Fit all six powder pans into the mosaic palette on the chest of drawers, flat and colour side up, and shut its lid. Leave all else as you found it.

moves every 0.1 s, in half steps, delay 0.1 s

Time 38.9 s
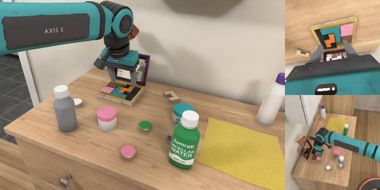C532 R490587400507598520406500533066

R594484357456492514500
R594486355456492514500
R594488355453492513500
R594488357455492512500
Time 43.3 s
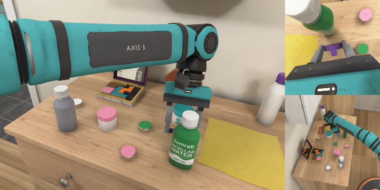C532 R527591347492592463402500521059

R451458556502452500500
R435462579502432500500
R424466595500416500500
R416474611500404500500
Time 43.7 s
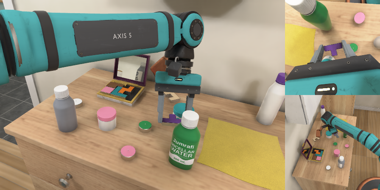C532 R519585358504592462401500490059

R415484625500398500500
R416492633502394500500
R419500637502392502500
R423506634502396502500
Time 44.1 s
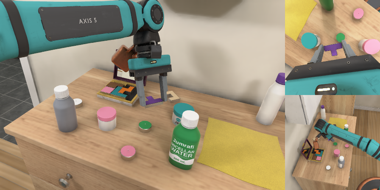C532 R508583375521592468417500445059

R429510623500404502500
R441518602500422500500
R455526577502442500500
R472532548502464500500
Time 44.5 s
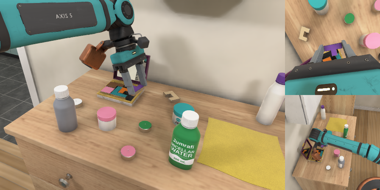C532 R497585393533592481453499412059

R484532523
R491524508
hold
R498504498
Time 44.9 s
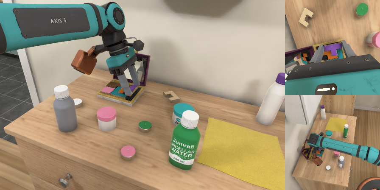C532 R495590397535592486463500407059

hold
hold
hold
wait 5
R500498500500498500500
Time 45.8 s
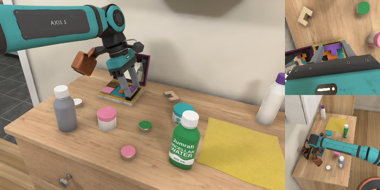C532 R495590397535593486463500407059

R502500500
R502506500
R502510500
R500512498
R498514498
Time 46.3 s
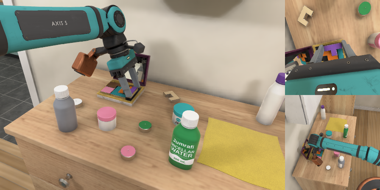C532 R495592398535593486464500407059

R498514498
R498514498
hold
hold
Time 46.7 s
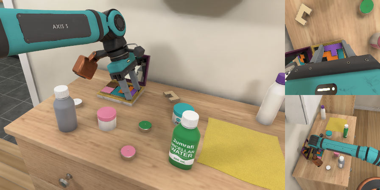C532 R495594398535593486464500407059

hold
hold
R498498498500498500515
R498498498500498500507
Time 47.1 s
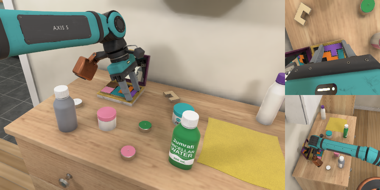C532 R495595398535593486464500407073

hold
hold
R498494498
R500482498
R504466499502498500500
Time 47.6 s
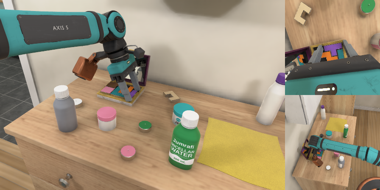C532 R495594398535593486465500406066

R525456504503486504500
R550456509504470509500
R584464517503448518500
R612470522504432524500
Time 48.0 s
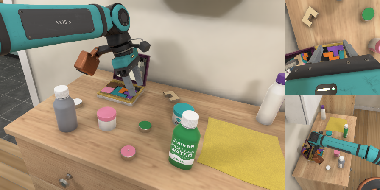C532 R503588399531595493481499402066

R631476527503420528500
R640482530501416530500
R633492527499420527500
R616502522498430523500
